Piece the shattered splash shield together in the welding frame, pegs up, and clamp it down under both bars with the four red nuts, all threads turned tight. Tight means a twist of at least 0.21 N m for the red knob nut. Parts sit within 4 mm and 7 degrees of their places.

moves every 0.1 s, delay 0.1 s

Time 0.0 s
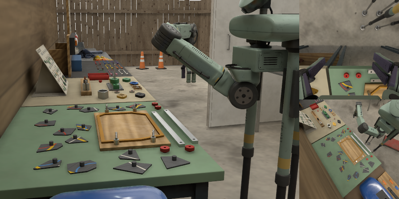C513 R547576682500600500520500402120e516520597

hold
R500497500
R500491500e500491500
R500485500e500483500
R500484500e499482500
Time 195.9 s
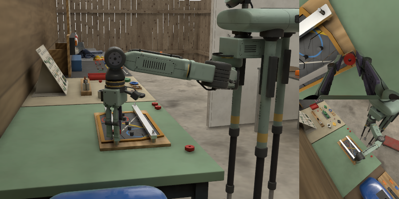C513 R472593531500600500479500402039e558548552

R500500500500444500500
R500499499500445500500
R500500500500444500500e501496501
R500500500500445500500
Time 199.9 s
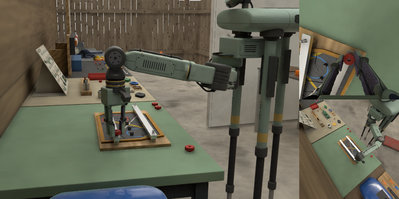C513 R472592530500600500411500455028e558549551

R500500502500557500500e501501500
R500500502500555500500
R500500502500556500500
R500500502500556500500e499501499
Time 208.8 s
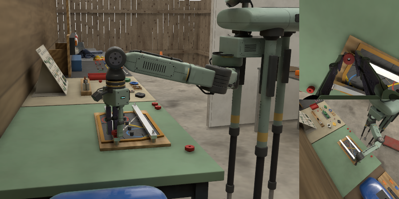C513 R472593531499600500433500574036e558552551

R500500500500446500500
R500500500500445500500e501498500
R500500500500444500500
R500500500500444500500
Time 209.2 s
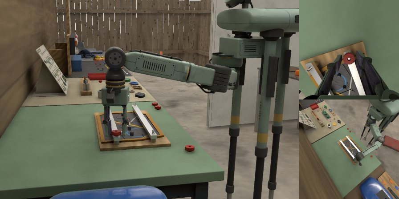C513 R472592531500600499400500501040e558551551

R500501500501445500500e499500500
R500500500500445500500
R500499500500444500500e501496500
R500500501500445500500
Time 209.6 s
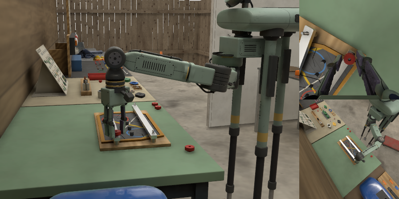C513 R472592531500600499433500426040e558551551

R500500500500445500500e501497500
R500500500500445501500
R500500500500444500500e501497501
R500500500500444500500
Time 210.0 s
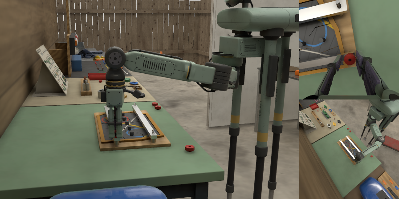C513 R472593531500600500511500401040e558550551

R500499500500445500500
R500500500500444501500e501497499
R500501500500446501500
R500500499500445500500e500496501
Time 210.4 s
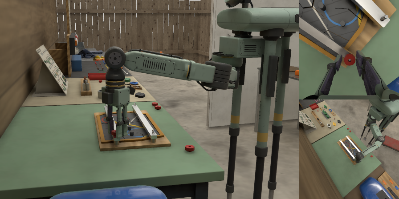C513 R472592531500600499581500442040e558549551

R500500499501444500500
R500500500500444500500e501496501
R500500500500445500500
R500499500500444500500
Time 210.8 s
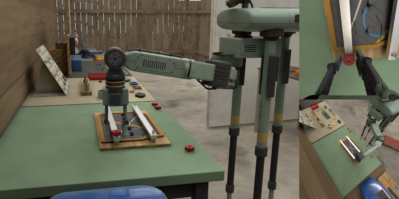C513 R472593531500600500597500522040e558547552

R500500500500445500500e501495501
R500500500500444500500
R500500500500444501500
R500500500500448500500e501496501
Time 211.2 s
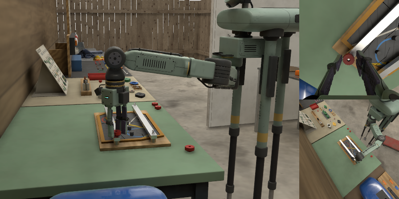C513 R472592531500600500548500588040e559546552

R500500500500469500500
R500499500500489500500
R500500500
hold
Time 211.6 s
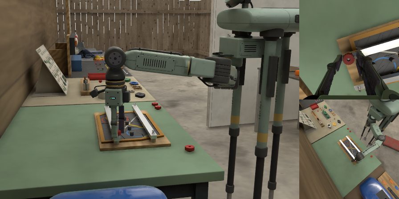C513 R472592531500600500511500599040e559545552

hold
hold
R500500500500512500482
R500500500500525500500
R500500500500539500500
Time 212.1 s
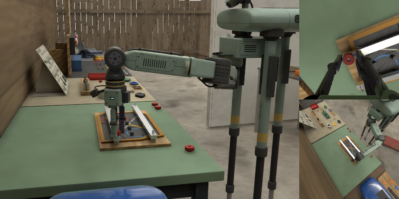C513 R472593531500600500524500597036e559545552

R500500500500550500500e499503499
R500500502500555500500
R500500502500556500500e501500500
R500500502500556500500
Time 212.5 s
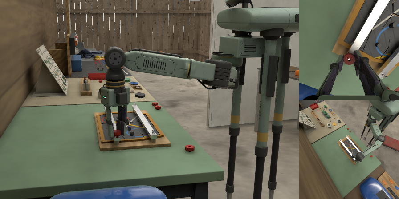C513 R472593530500600500583500556029e559547552

R500500502500556500490
R500500502500557499500e500504500
R500500502500557499500
R501500502500557499500e500501500
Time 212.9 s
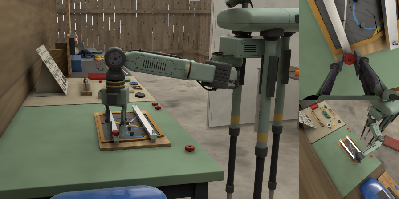C513 R472593530499600500597500476029e558548551

R501500502500557499500
R501500502500557499500e499501500
R501500502500557499500
R501500502500557499500e498502500
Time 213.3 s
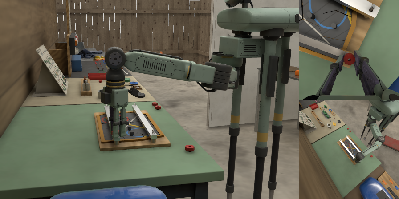C513 R472593531499600500545500411028e558549551

R501500501499555499500
R500500501499557500500e500500500
R500500501499556500500
R500500501499555500500e501499500
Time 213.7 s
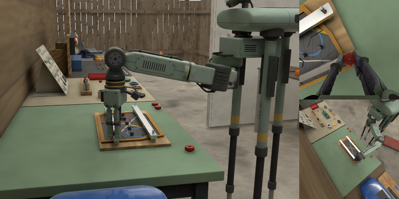C513 R472593531500600500463500407028e558550551

R500500501499555500500
R500500501500556500500
R500500501500555500500e501501499
R500500501500557500500
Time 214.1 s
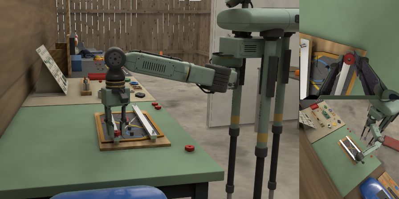C513 R472593531500600500406500465028e558551551

R500500501500556500500e500501500
R500500501500555500500
R500500501500555500500e501499500
R500500501500555500500
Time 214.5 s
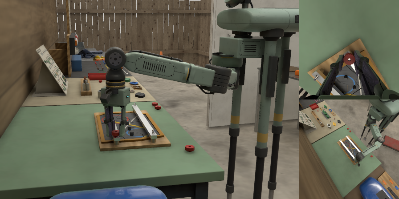C513 R472593530500600500412500547028e558552551

R500500502500552500500
R500500502500533500500
hold
hold
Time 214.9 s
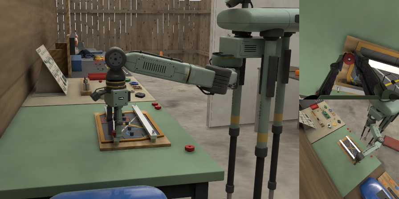C513 R472593530499600500454500589028e558552551

hold
R500500500500500500500
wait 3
R500500501500488500514
R500500502500474500511
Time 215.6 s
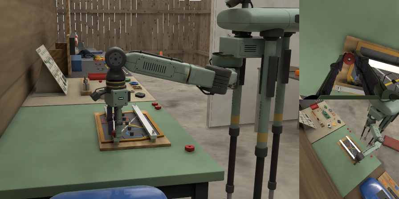C513 R472593530499600500454500589028e558552551

R500501502500461500500e500498500
R500501501500450500500
R500500500500446500500
R500500500500445500500e499499500
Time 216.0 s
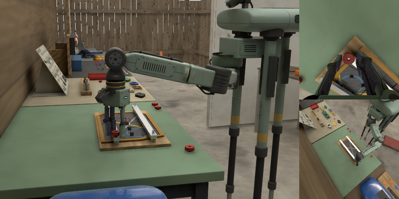C513 R472593531500600500414500551040e558552551

R500500500500444500500
R500499500500445500500e500498500
R500500500500444500500
R500500500500445500500e500498500
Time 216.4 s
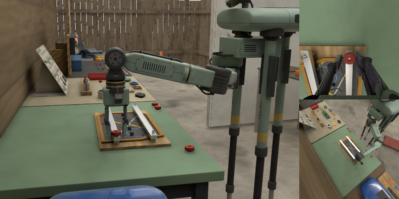C513 R472593531500600500405500470040e558552551

R500501500500444500500
R500500499500443500500e502498501
R500500500500443501500
R500499500500445501500e502497500
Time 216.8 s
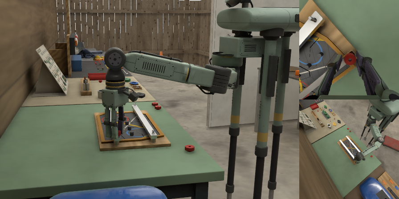C513 R472593531500600499460500408040e558552551

R500500500501445500500
R500500500501444500500
R500501500500445500500e500498500
R500500500500444500500
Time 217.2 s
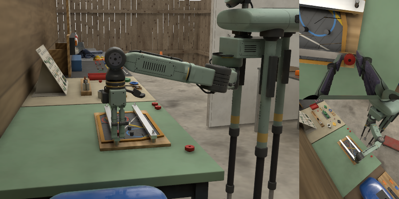C513 R472593531500600500540500409040e558551551

R500499500500444500500
R500500500500445500500e499498500
R500501500500445500500
R500500500500444500500e501496500
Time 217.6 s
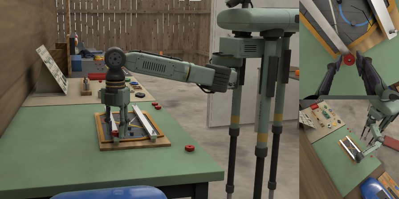C513 R472593531500600500595500470040e558551551

R500500500500444500500
R500500500500445500500e501496501
R500500500500445501500
R500499499500443500500
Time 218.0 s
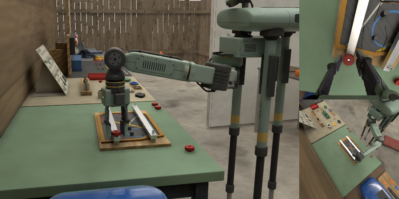C513 R472593531500600500586500550040e558549551

R500500500500444500500e500497500
R500501500500448500500
R500500500500469500500
R500500500500489500500
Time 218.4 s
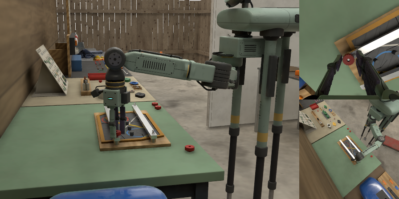C513 R472593531500600500521500598040e558548551

hold
hold
R500500500500513500477
R500500500500526500500
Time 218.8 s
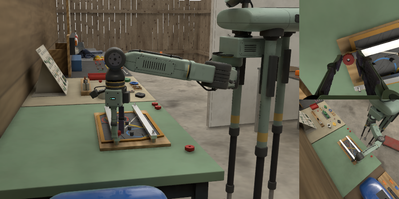C513 R472593531500600500511500599040e558549551

R500500500500540500500e500500500
R500500501500552500500
R500500502500557500500e501500500
R500500502500557499500
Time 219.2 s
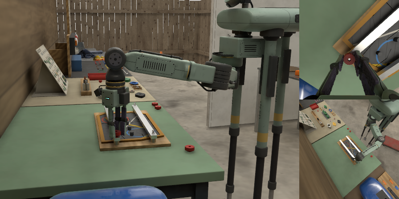C513 R472593530500600499563501578029e558549551

R500500503500557499500
R500500503501557500500e500502499
R500500503501557499500
R501500503501557499500e498502500
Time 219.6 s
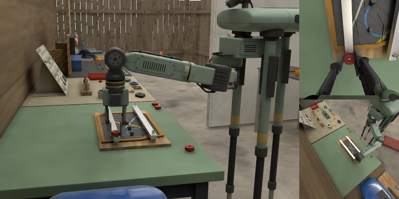C513 R472593530499600499600501503029e558550551

R501500503501558499500
R501500502500557499500e498501500
R501500502500558499500
R501500502500556499500e499499500
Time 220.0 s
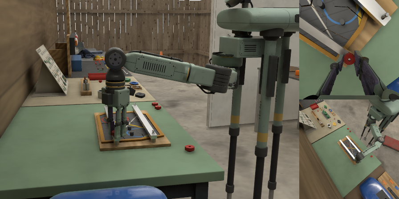C513 R472593530499600500567500426029e558551551

R501500502500558499500
R501500502499558499500e498500500
R501500502499557499500
R501500501499557499500e500499500
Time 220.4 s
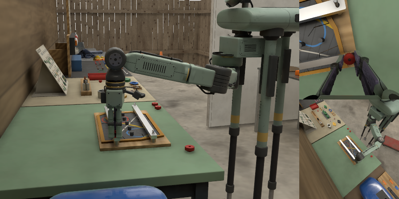C513 R472593531499600500487500401029e558552551

R501500501499557499500
R501500501499556500500
R500500501499551500500e500500500
R500500501500542500500
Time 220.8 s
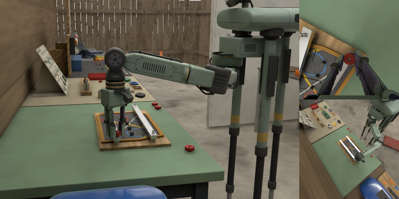C513 R472593531500600500417500444029e558553551

R500500501500534500500
R500500501500526500500
R500500501500515500500
hold
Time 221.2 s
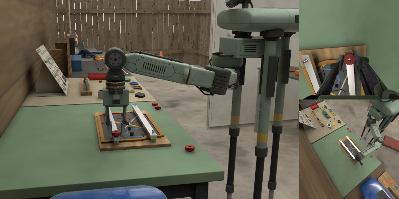C513 R472593531500600500400500492029e558553551

hold
R500500501500512500500e501496500
R500500501500522500500
R499500502500523500500
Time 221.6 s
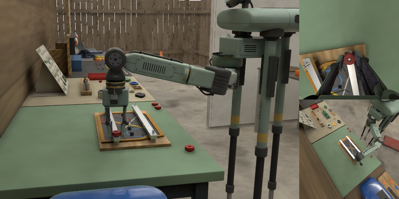C513 R472593530500600500400500502029e558552551

R499500502500518500500
R500500502500512499500
hold
hold
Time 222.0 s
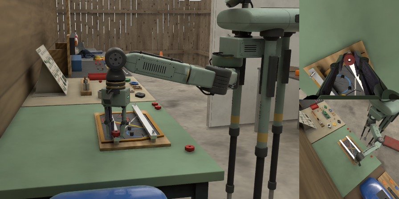C513 R472593530500600500404500526028e558553551

R500500500500500500500
hold
hold
hold
R500500500
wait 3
R500500500500500500519
hold
hold
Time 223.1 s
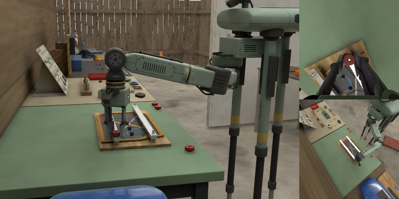C513 R472593530500600500404500527029e558553551

hold
hold
hold
hold
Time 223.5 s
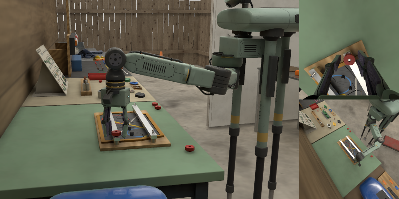C513 R472593530500600500404500527047e558553551

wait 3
R500499500500501500500
R500498500
hold
hold
R500499500
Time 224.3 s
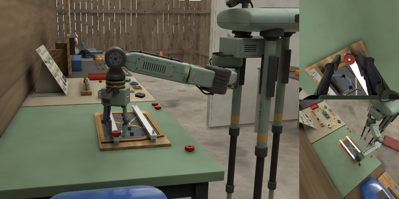C513 R472593530500600500404500528047e558552551

R500494502
R500488503
R503487502500498500500e502489501
R508489500500494500500e507487499
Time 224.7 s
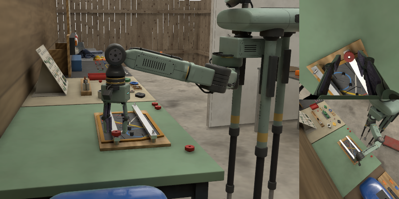C513 R472589531500600500404500528047e558551551

R520494498500485500500e521487496
R532498496500475500500
R541500495501468500500
R547500495501464500500e548491494
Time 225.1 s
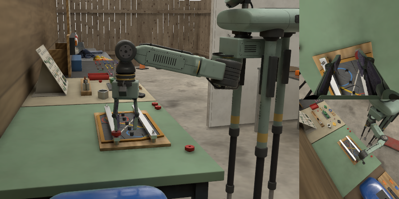C513 R483587530500600499400500500047e566547550

R550500495501462500500e553482499
R551499495501461500500e552485502
R549500495501461500500
R550500495501461499500
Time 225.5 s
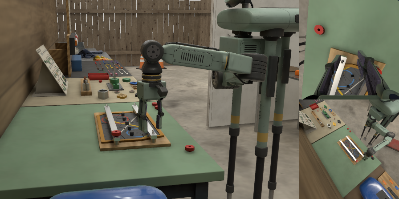C513 R504587528499600499416499445047e588542549

R549500496501462499500e543495508
R545500496500465500500e542493511
R536504496500472500500e532497509
R524509498501481500500e521502506
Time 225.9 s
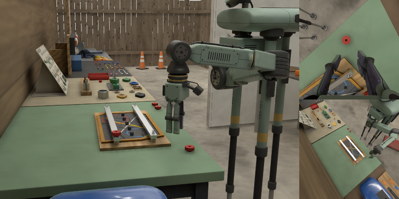C513 R524587526499600499457498410047e609540552

R513513499501490499500
R504513499
R500508499
R500504500500500500500
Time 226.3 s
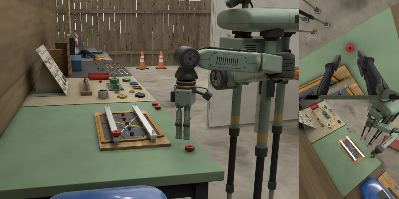C513 R529592525500600500470500405047e615542553

hold
hold
R505506498
R510514496
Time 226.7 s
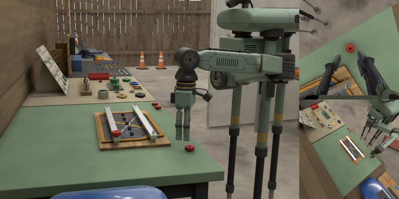C513 R529593525500600499470499405047e615542553

R510519496
R507520497e508508501
R503518498
R501514500
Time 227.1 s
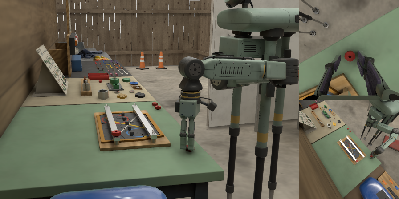C513 R533601524500600499470499405047e618546554

R500507500
hold
hold
R500501500
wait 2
R500501500500500500475
hold
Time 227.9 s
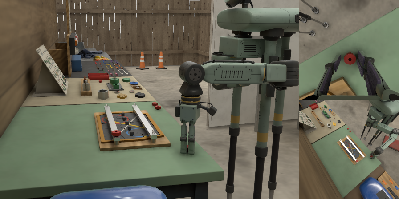C513 R533604524500600500470500405047e619548553

hold
hold
hold
hold
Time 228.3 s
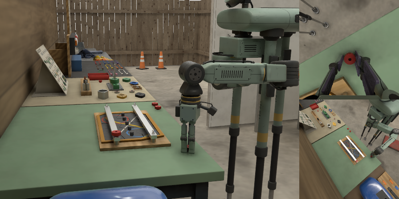C513 R533604524500600500470500405029e619548553

hold
hold
R500496500500500500492
R500486500
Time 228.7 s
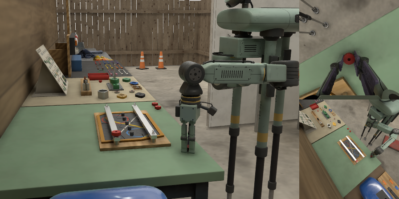C513 R533604524500600500470500405028e619548553

R500474500500499500500
R499464500500496500500e496480503
R497463501500488500500e494476504
R494468503500478500500e493478504
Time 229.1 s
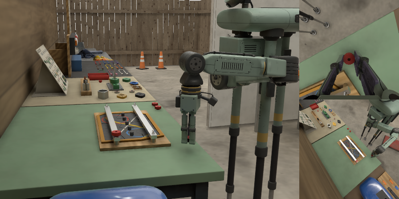C513 R533593524500600500472500404028e618543554

R491480505500469500500e491482503
R489491506501462500500e491485502
R488499505501460500500e491488501
R488500505500458500500e491487502
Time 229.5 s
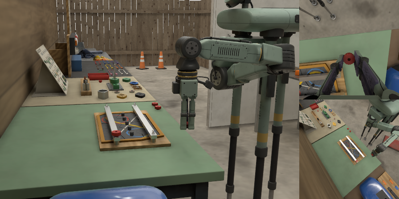C513 R530584526500600500516500401028e614534556

R488500506500457500500e492497499
R488500506500457501500e492503496
R489501505500458500500
R489500506500458500500e491501497
